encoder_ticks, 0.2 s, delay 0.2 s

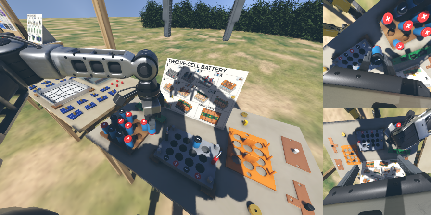R joints 133 5 -94 62 -51 109 -108, 403 5 435, 0 0 -100, 16 99 0, 110. L joints 101 37 -96 115 98 -87 14, 377 110 158, 0 0 -100, 89 45 0, 32. Torso joints 430. Base. Head 12 41. Camera 123 18 462, 74 16 -65, 21 -98 0
3564,2103,984,2757,1473,3290,821,110,3199,2472,954,3358,3169,1060,2206,32,430,0,0,2048,2183,2512

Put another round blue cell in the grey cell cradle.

3564,2104,984,2759,1473,3288,822,110,3152,2285,944,3324,3125,1103,2358,21,430,0,0,2048,2183,2512
